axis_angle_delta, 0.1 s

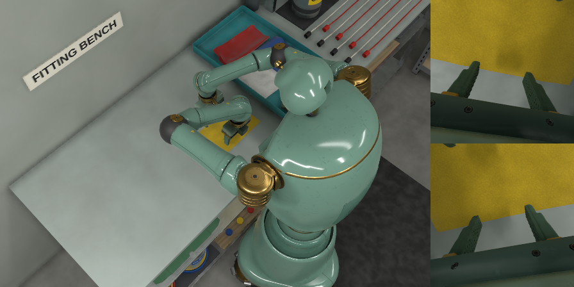R 515 -5 810, -17 0 -99, 1 100 0, 69. L 398 -4 809, 8 0 -100, -1 -100 0, 69. Base. Camera -161 704 2330, 34 -36 -87, -72 -69 1

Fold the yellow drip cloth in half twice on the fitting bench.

right position: 0.0 0.0 -0.3
left position: 0.0 0.0 -0.3
base: 0.0 0.0 0.0
